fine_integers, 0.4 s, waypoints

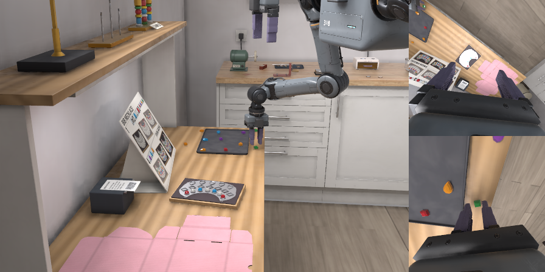R 144 -483 34, 0 0 -100, -100 7 0, 25. L 316 -56 539, 0 0 -100, 0 100 0, 94. Base. Camera 917 1258 709, -28 -90 -32, -95 30 -1
14386,-48324,3393,-21374,23016,12,2537,31558,-5645,53941,0,-31413,-10,9400,0,0,0

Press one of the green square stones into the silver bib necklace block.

14392,-48363,1907,-21378,23021,18,2537,31552,-5653,53947,-3,-31414,-9,9400,9,21,-1
